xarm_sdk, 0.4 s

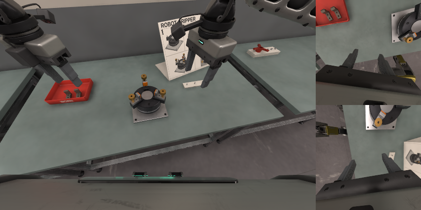R 388 -125 1085, 1 -1 -100, 91 42 1, 77. L 359 277 1089, 0 0 -100, -24 -97 0, 60. Base. Head 0 55. Camera 112 0 1310, 57 0 -82, 0 -100 0
right.set_servo_cartesian([388.3, -124.8, 1084.8, 179.6, 0.6, 114.6])
right.set_gripper_position(598)
left.set_servo_cartesian([358.7, 277.3, 1089.3, 179.8, 0.0, -13.9])
left.set_gripper_position(461)
base.move(0.0, 0.0, 0.0)
head.move(0.0, 55.1)

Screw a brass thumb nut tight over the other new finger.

right.set_servo_cartesian([376.2, -192.9, 1106.3, 180.1, 0.7, 114.5])
right.set_gripper_position(675)
left.set_servo_cartesian([358.5, 277.3, 1089.8, 179.9, 0.0, -13.9])
base.move(-0.1, 0.0, 0.0)
